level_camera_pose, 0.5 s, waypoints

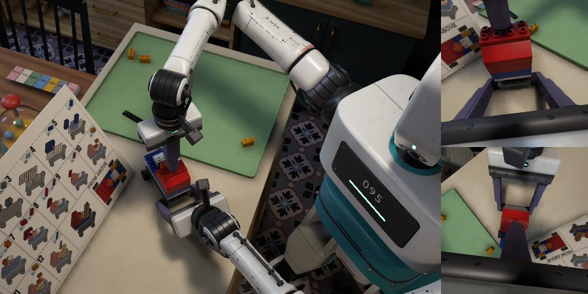R -60 966 645, 0 100 0, -87 0 -50, 0. L -48 1090 627, -39 64 66, 86 0 51, 89. Base. Camera 1110, 4 81 59, 100 -5 0
R485741411500600500413500450000 L488773407461564566586500551089 B500500500

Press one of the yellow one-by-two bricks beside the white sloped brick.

R485740411500600500413500450000 L488773407461564566586500551080
